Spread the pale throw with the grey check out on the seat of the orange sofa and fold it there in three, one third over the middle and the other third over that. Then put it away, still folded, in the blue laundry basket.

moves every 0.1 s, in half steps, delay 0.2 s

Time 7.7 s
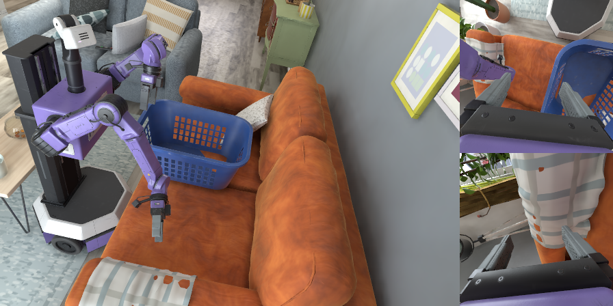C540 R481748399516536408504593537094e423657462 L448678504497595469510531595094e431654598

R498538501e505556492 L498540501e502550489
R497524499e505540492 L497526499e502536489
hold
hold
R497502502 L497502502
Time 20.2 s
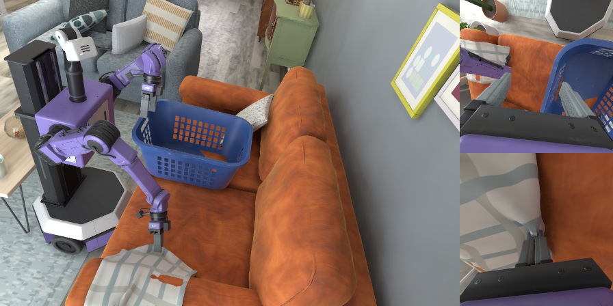C540 R481783408514579440524556579005e421671442 L448686504497595469510531595094e430664598

R500524529513496498500
R500518526511498498500
R499512517
hold
hold
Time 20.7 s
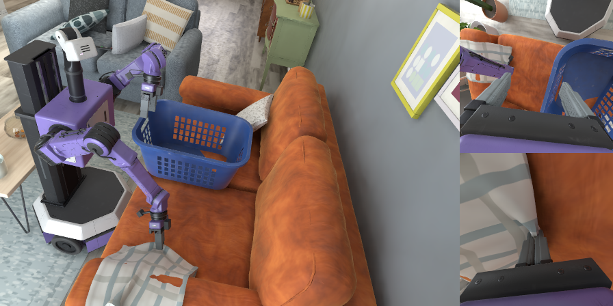C540 R481787414517583447523549584005e422672440 L448686504497595469510531595094e430664598

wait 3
R490508511503498501500
R485514522504498499500
R481516529506498498500e509514496
R481516529506500498500
R484512520
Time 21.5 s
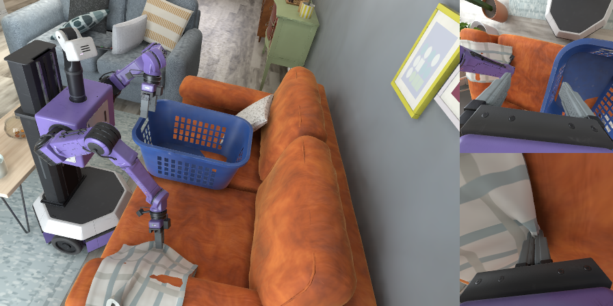C540 R481789416517584448522548585005e422672441 L448686504497595469510531595094e430664598

hold
hold
hold
R498500501
hold
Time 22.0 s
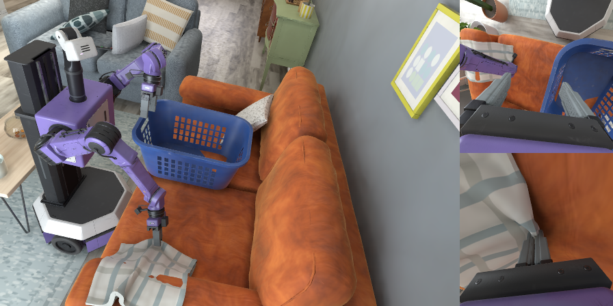C540 R478791419517585451522545586005e422672441 L448686504497595469510531595094e431664598

R498500501500498500540
R498500501500498500540
R497502499500500500540
R497502499500500500511
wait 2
R497496502
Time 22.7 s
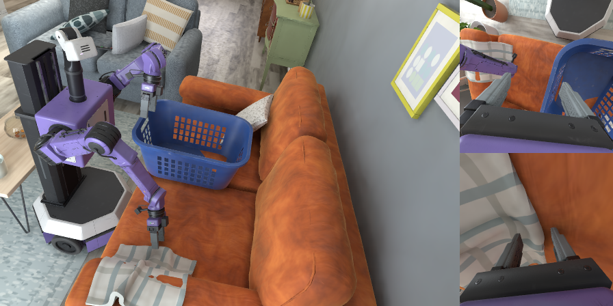C540 R478791420518585451522546586055e422672441 L448686504497595469510531595094e431664598

R496482505
R495462508
R499432506502502496500
R502410499506506494500e454464470
R511398481511510488500e441466450
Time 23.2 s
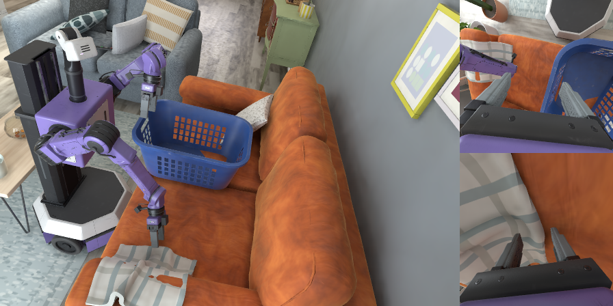C540 R478788420518585451521545586055e421670441 L448687504497595469510531595094e431664598

R520396465517514482500e437474436
R528396448518516481500e439484432
R529398438517518479500e446496435
R527404428516518480500
R525410421516518480500
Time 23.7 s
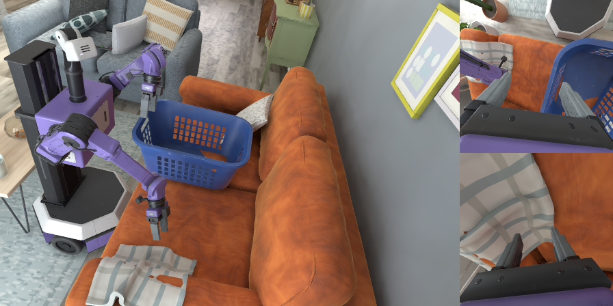C540 R482766415523587457532535588055e405660432 L448686504497595469510531594094e430664598

R525414414514518481500
R525418410512518482500
R525426403512518482500e491532453
R526438397510518482500e502538456
R528456389508518480500e516546459
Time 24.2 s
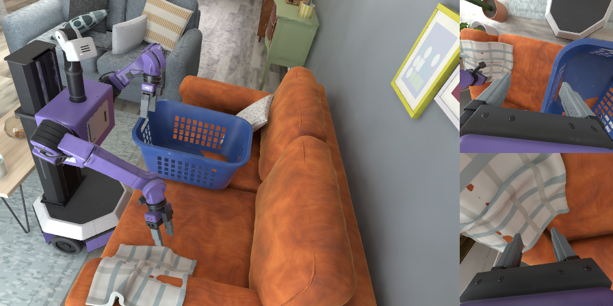C540 R488746398530588464548518586055e392660419 L448686504497595469510531594094e430664598

R529474383507518481500e530550466
R529492383503516483500e541554471
R527504392502516484500e547556477
R521510415500512486500
R513510439501508490500
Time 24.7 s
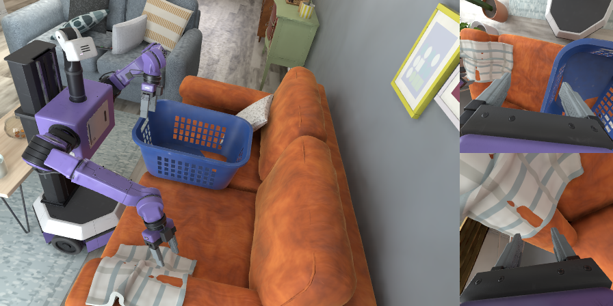C540 R495736373537586466561505579055e391668410 L448686504497595469510531594094e430664598

R505506468498504494500
hold
hold
hold
hold
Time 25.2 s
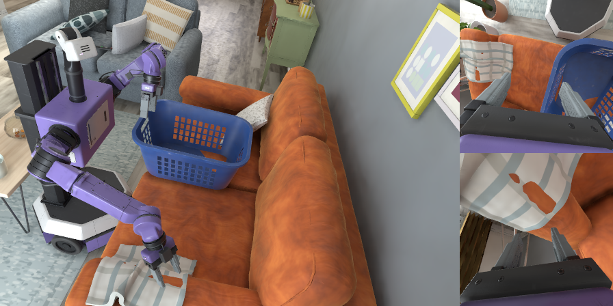C540 R498738360541584464566500575055e395675407 L448686504497595469510531595094e431664598

hold
hold
hold
R497500502
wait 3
R500508488501500494500
R506520472504502488500
R512536449507502481500
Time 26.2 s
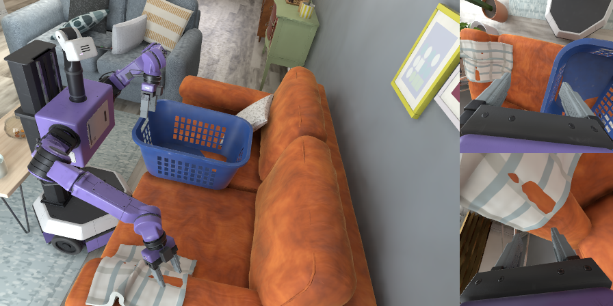C540 R498738360541584464566500575055e395674407 L448686504497595469510531595094e431664598

R516550437506502477500
R515556442506500480500
R510558460503500483500
R505550482
R501542497
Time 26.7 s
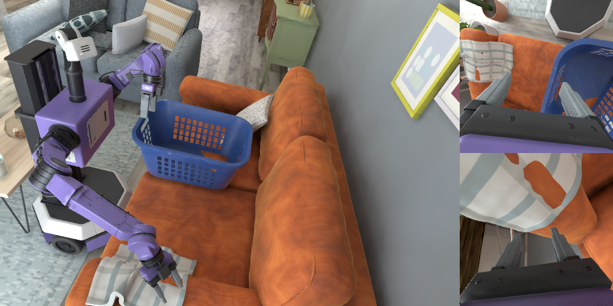C540 R502746350551580467566489574055e396683402 L448686504497595469510531595094e431664598

R499526506
hold
hold
hold
hold
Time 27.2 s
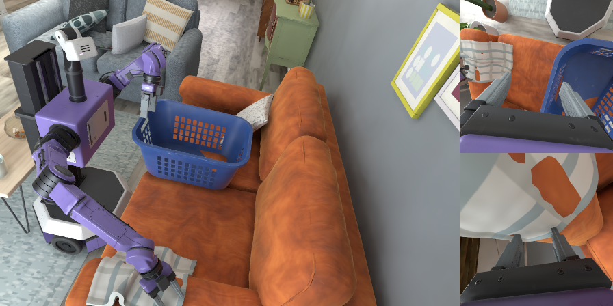C540 R503754347554578468565486574055e398688401 L448686504497595469510531595094e431664598

R495500503500500500492
hold
R495500503500500500492
R497502502500500500492
R496502501500500500492
R496502501500500500492
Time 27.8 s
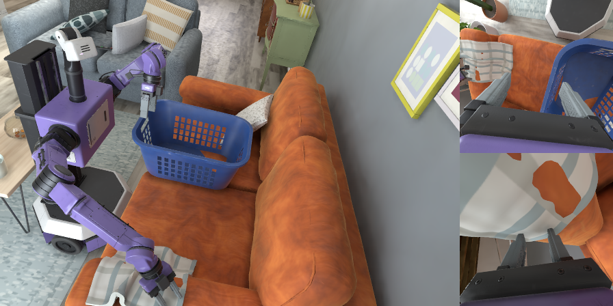C540 R503754348554578468565486575043e398687401 L448686504497595469510531595094e431664598

R494502502500500500492
R494502502500500500492
R494502502500500500492
R494504502500500500492
R494504502500502500492
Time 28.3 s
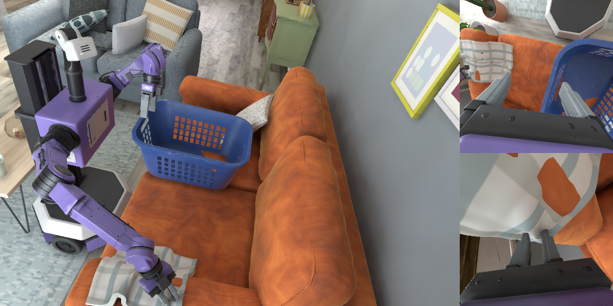C540 R503754348554578468565486575024e398688401 L448686504497595469510531595094e431664598

R496504501500502500493
R496504501500500500495
hold
R495504503500500500497
hold
